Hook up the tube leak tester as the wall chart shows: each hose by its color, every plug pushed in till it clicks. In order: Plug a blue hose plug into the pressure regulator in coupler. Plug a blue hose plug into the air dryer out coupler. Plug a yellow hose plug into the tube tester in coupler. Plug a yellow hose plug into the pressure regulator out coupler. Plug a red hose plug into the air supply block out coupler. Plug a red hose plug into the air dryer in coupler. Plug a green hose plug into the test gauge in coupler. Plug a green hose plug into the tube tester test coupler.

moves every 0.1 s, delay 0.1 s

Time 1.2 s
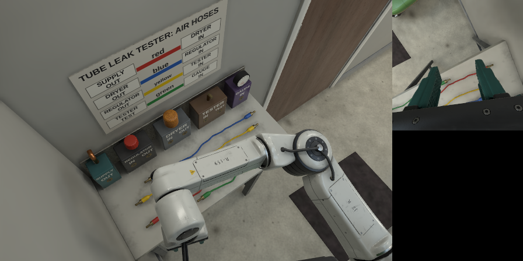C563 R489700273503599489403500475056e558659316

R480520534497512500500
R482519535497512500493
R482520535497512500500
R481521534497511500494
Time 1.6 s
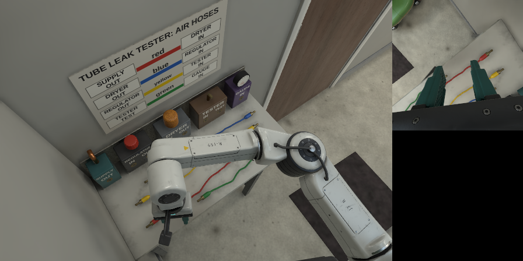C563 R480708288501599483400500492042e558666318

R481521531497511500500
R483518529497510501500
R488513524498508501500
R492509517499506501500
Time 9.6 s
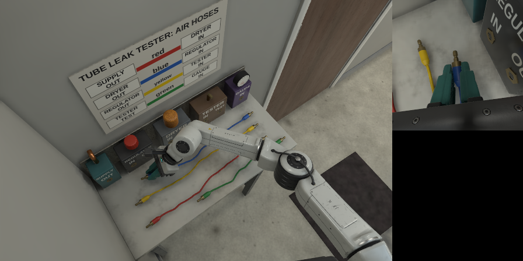C563 R452753332440577479466500594014e567706322

R496495499500517500500
R495497499500517500500
R496497499500517500500
R496497499500517500500
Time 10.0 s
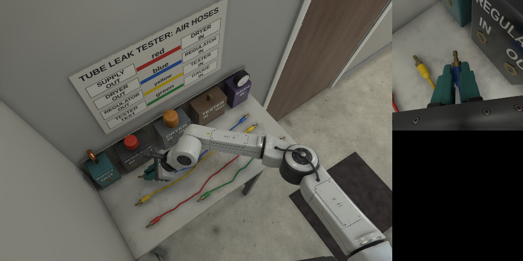C563 R450751332436577494491500600014e570701325

R497497499500517500500
R497498499500518500500
R497499499500518500500
R497499499500517500500
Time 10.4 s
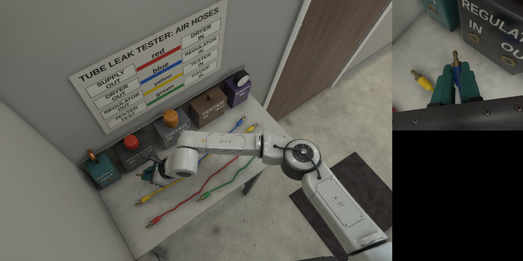C563 R449750332437577511516499599014e568693325

R497499499500517499500
R497499499500518499500
R496499499500518500500
R496499500500518500500
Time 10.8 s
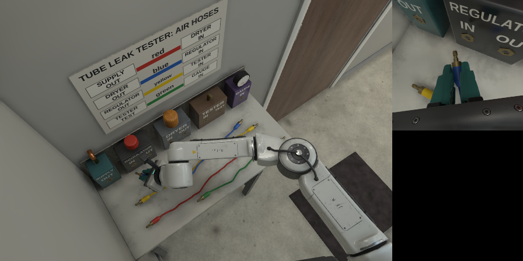C563 R447750332442577526540499592014e562686323

R497499500500518500500
R497499499500517500500
R497499500500517500500
R496499501500517500500
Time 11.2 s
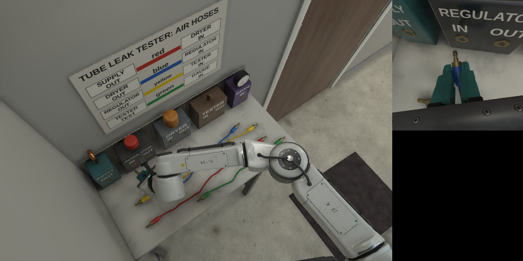C563 R446750332450577540562500579014e555683318

R496499502500516500500
R496499504500514500500
R497499504500511500500
R498499503500507500500
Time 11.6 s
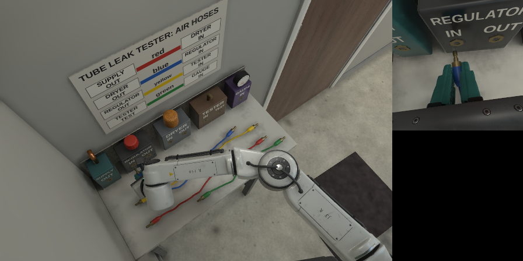C563 R444750333460577550578500562014e547682312

hold
hold
hold
hold
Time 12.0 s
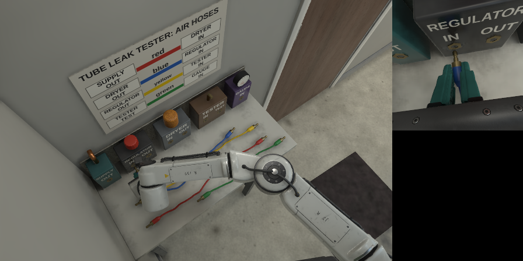C563 R444750333463577553582500557014e545683311

hold
hold
hold
hold
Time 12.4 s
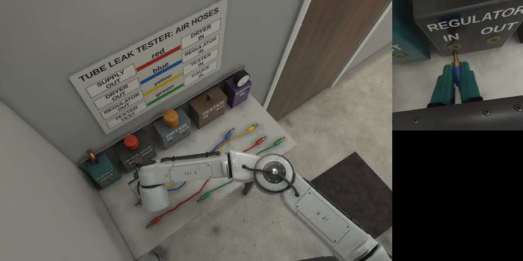C563 R444750333463577553582500557014e545683311

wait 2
R500500501
R499500503
R499500503
R498500503
R498500503
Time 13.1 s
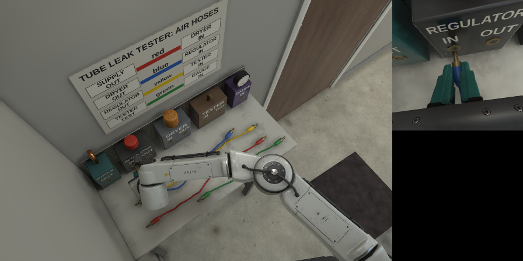C563 R443750335463577553582500557014e545683310

hold
R499499502
R499499502
R499499502
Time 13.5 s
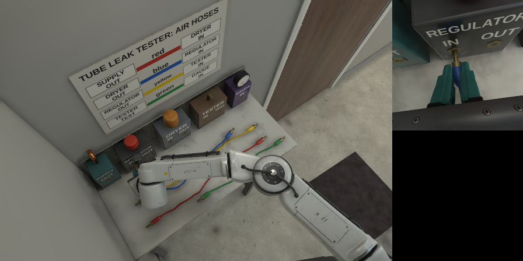C563 R443750336463577553582500557014e544683310

R499500502
R499500502
R499500502
R499500502
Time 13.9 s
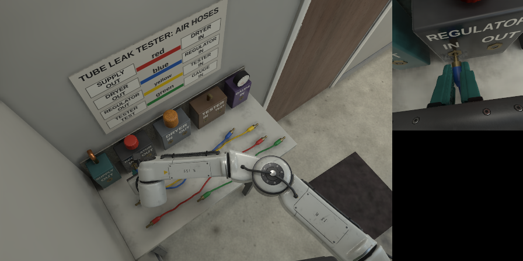C563 R442750336463577552582500557014e544684310

R499501502
R499501502
R499501502
R499501502
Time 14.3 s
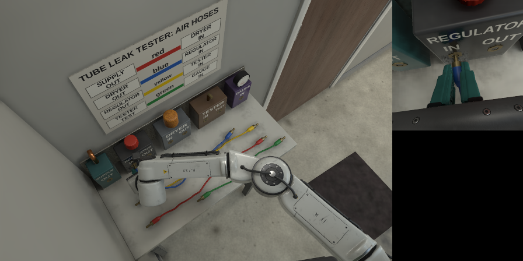C563 R442750337463577553582500557014e544684309

R499501503
R498501504
hold
R498500503
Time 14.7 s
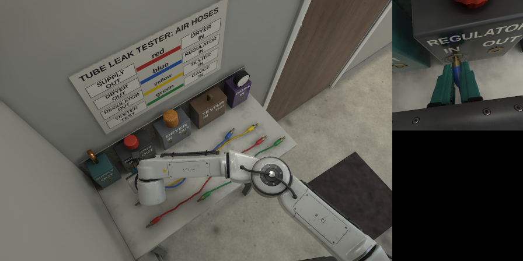C563 R441750338463577552582500557014e543684309

hold
R498500502
R498500503
R498500503
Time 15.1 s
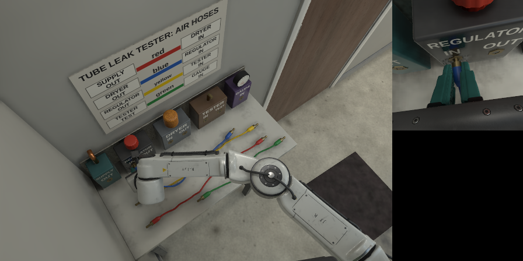C563 R441750338463577552582500557014e543685309

R498500504
hold
R500500500500500500500
hold
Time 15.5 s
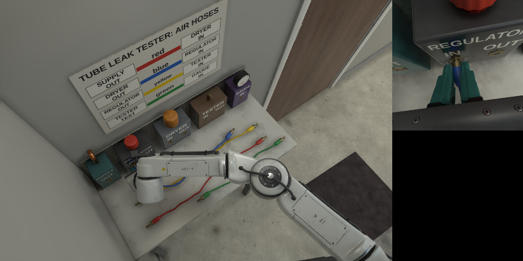C563 R440750339464577552582500557014e542685308

hold
hold
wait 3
R499501501
R499500502
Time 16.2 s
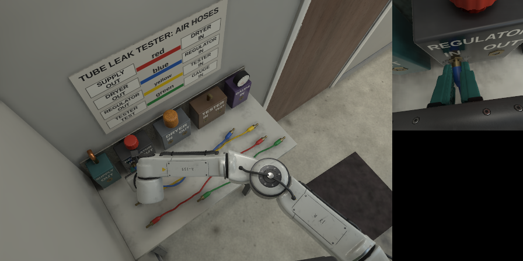C563 R440750339464577552582500557014e542685308

hold
R498500503
R498500504
R497501505501500501500
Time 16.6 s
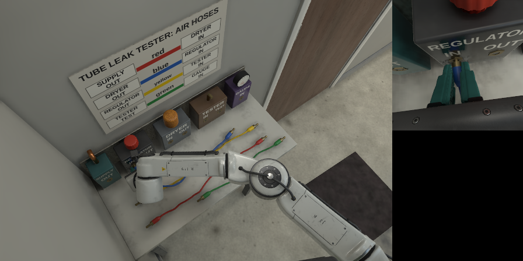C563 R440750339464577552582500557014e542685308

R497501505
R496500505
hold
R497500505
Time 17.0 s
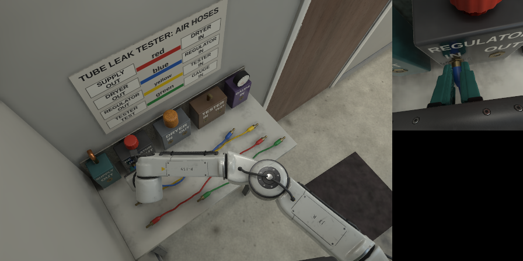C563 R440750339464577552582500557014e542685308

hold
R497501505
hold
R497501505
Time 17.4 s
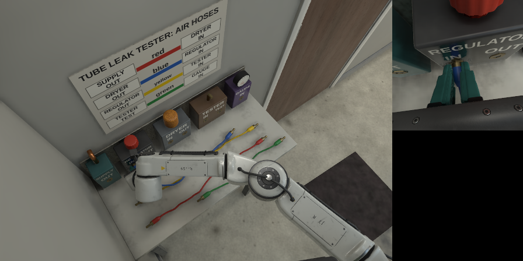C563 R440750340464577552582500557014e541686307

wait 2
R498500504
R499500503
R500499502
R501499501
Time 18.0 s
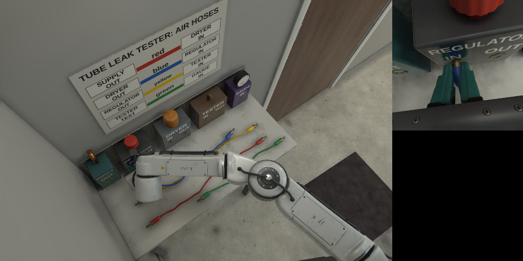C563 R440750340464577552582500557014e541685307

hold
R501499500
hold
hold
hold
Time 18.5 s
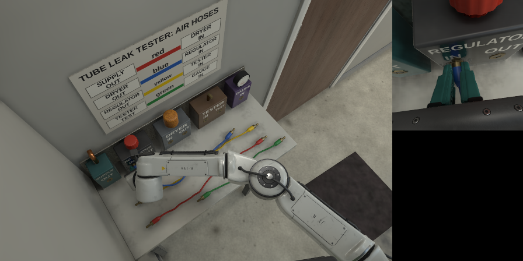C563 R440750340463577552582500557014e542685308

R502499500
R502500499
hold
hold
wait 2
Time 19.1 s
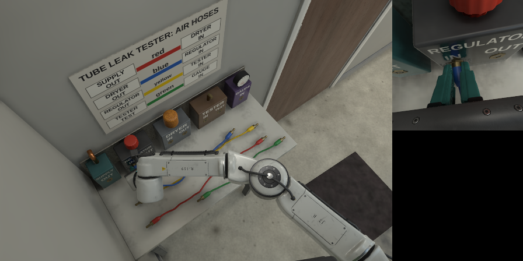C563 R440750340463576553582500557014e542685308

R501499500
R500499501500501499520
hold
hold
hold
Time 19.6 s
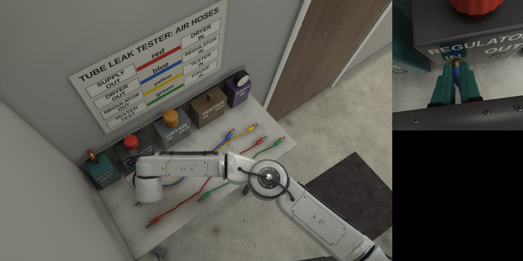C563 R440750340464577553582500557014e542685308

hold
R500500500
hold
hold
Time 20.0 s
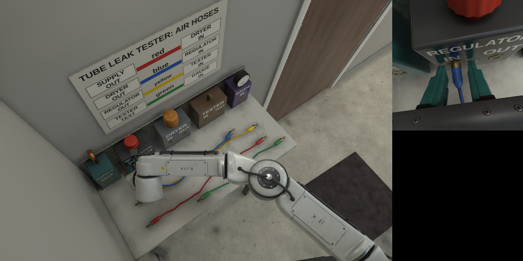C563 R440750340464577553582499557034e542685308

R500499500
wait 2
R503494497
R508487494500501500500
R518481495500505500500
